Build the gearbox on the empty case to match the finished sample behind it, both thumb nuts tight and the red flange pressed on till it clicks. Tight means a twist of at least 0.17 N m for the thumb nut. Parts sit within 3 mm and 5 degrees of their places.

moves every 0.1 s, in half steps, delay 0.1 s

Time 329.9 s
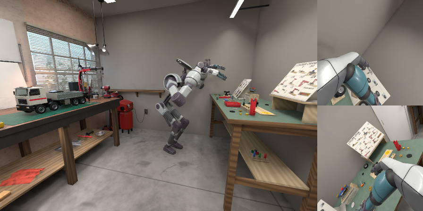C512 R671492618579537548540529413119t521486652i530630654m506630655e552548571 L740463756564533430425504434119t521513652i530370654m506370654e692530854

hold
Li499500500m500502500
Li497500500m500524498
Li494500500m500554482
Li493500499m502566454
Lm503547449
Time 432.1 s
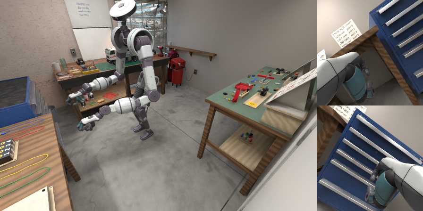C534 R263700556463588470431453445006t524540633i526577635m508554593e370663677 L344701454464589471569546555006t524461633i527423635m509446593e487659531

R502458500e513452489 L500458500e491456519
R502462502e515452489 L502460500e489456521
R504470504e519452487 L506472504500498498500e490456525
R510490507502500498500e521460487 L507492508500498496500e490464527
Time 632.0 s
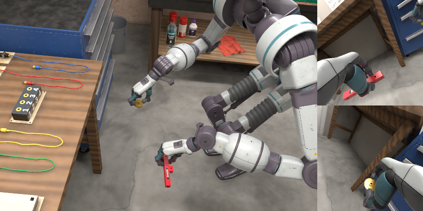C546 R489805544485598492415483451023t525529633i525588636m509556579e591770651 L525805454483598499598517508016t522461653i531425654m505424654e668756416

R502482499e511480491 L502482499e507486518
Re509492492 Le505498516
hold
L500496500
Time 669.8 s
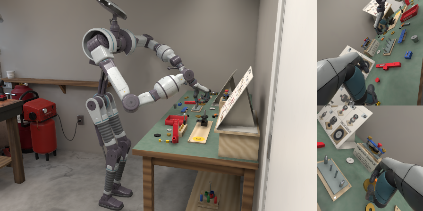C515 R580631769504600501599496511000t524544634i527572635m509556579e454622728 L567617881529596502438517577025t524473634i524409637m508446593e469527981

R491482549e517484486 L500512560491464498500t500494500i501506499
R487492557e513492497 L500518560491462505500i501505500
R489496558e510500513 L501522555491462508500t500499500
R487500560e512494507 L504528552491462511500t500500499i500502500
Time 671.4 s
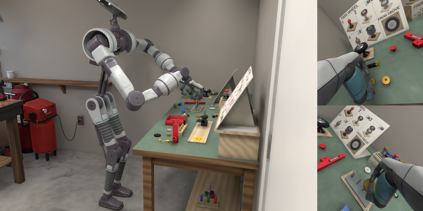C515 R574632799504600500599496511000t524544634i527572635m509556579e460618729 L567646908503600500400503495012t524465633i526419635m508446593e469538981

hold
hold
R502502501
R502502504
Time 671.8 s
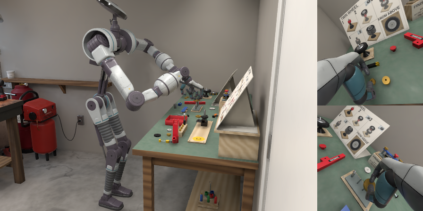C515 R574632799504600501599496511000t524544634i527572635m509556579e460618729 L567646908504600500400504495012t524465633i526419635m508446593e469538981

R502504504
R502506501
R500508500
R498506499
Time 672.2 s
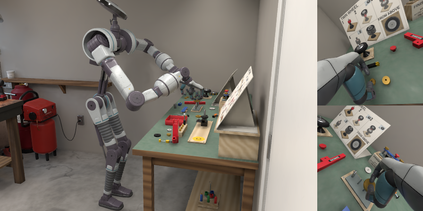C515 R575633799504600501599496511000t524544634i527572635m509556579e460618730 L567646908504600500400504495012t524465633i526419635m508446593e469538981

R498506499
R500508500
R500508500
R500506500
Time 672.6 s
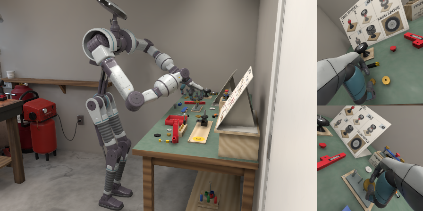C515 R574634799504600501599496511000t524544634i527572635m509556579e460619730 L567646908504600500400504495012t524465633i526419635m508446593e469538981

R500508500
R500510500
R500512500
R500512500
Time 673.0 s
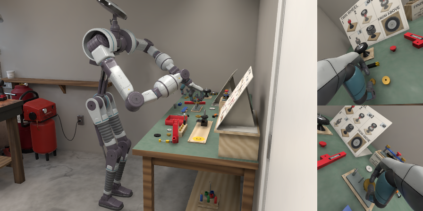C515 R575636799504600501599496511000t524544634i527572635m509556579e459619730 L567646908504600500400504495012t524465633i526419635m508446593e469538981

R500512500
R500510500
R500510500
R500512500
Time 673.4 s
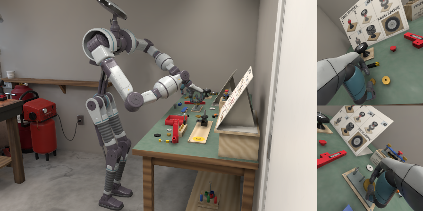C515 R575639799504600501599496511000t524544634i527572635m509556579e458620730 L567646908504600500400504495012t524465633i526419635m508446593e469538981

R500512500
R498512499
R498512499
R500512500
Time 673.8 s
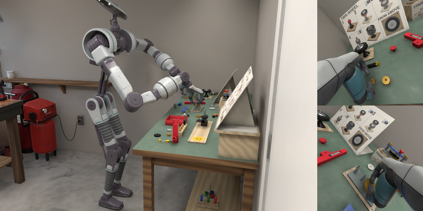C515 R575641799504600501599496511000t524544634i527572635m509556579e457621730 L567646908504600500400504495012t524465633i526419635m508446593e469538981

R500512500
R500512500
R500512500
R500510500
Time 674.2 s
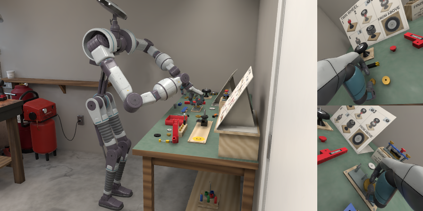C515 R575644799504600501599496511000t524544634i527572635m509556579e457621730 L567646908504600500400504495012t524465633i526419635m508446593e469538981

R500510500
R500510500
R500510500
R498510499
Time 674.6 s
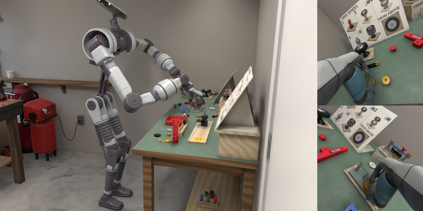C515 R575646799504600501599496511000t524544633i527572635m509556579e456622731 L567646908504600500400504495012t524465633i526419635m508446593e469538981

hold
hold
R500500500
hold
hold
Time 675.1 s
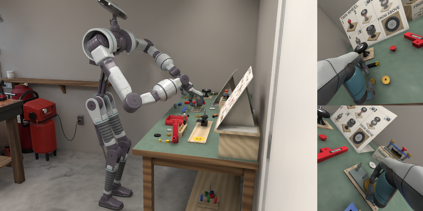C515 R575646799504600501599496511000t524544633i527572635m509556579e456622731 L567646908504600500400504495012t524465633i526419635m508446593e469539981

hold
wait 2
L500502500
L497506500
L494510501
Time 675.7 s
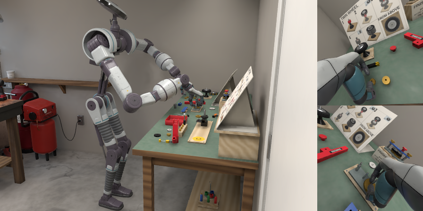C515 R575646799504600501599496511000t524544633i527572635m509556579e456622731 L567646908504600500400504495012t524465633i526419635m508446593e469538981

L493510502
L496512502
L497512500
L498514499
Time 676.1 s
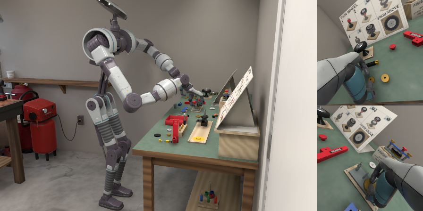C515 R575646799504600501599496511000t524544633i527572635m509556579e456622731 L566648908504600500400504495012t524465633i526419635m508446593e469539981

L500512500
L500512503
L500512503
L500512500
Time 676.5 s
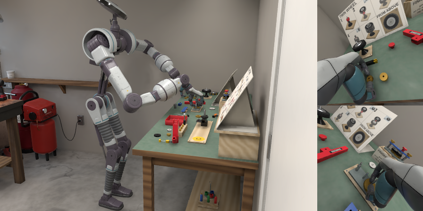C515 R575646799504600501599496511000t524544633i527572635m509556579e456622731 L566651908504600500400504495012t524465633i526419635m508446593e469541981

L498512499
L498510499
R500500500 L500500500t500500501
hold
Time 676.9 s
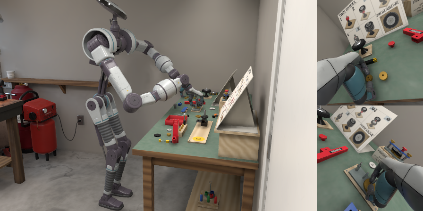C515 R575646799504600501599496511000t524544633i527572635m509556579e456622731 L566652908504600500400504495012t524465632i526419635m508446593e469542980

Lt500500501
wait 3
Rt500508496i501492496 Lt500497500i500502500
Rt500501499i500498499 Lt500494500i500506500
Rt500499500i500501500 Lt500491500i501509500
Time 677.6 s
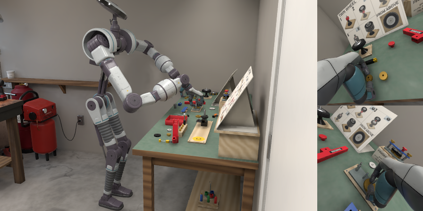C515 R575646799504600501599496511000t524544633i527572635m509556579e456622731 L566652908504600500400504495010t524464633i526420635m508446593e469542980

Li500505500
Rt500498500i500502500 Lt501499498i501503498m500500498
Rt500496500i500504500m500499505 Lt502493495i502508495m500501496
Ri499504500m500500507 Lt502488493i503513493
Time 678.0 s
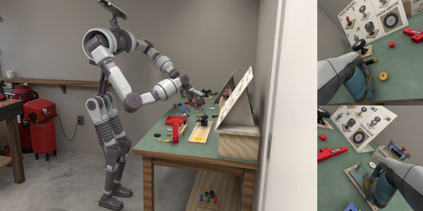C515 R574646799504600501599496511003t524541633i527574635m509555580e456622731 L566652908504600500400504495006t524461633i527424635m508446591e469542980

Rm500500507 Li502512494m500500496
R500496500m500499504 L500496500t501486494i502514494m500500496
R500478500m500499502 L501470498501502498500m500500496
R500456500m500500502 L502440494502504494500m500500496
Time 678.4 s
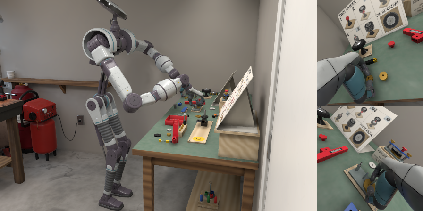C515 R574645799504600501599496511006t524539633i526577635m509554587e456622731 L566651908504600500400504495005t524460633i527424635m508446587e469542981

R500440500m500500504 L501412480504506483500i503514493m500500496
R500436500m500500504 L498404462506510477500
R500426500m500500503 L501412436507514472500m500500496
R498422493m500500502 L506428417506514471500
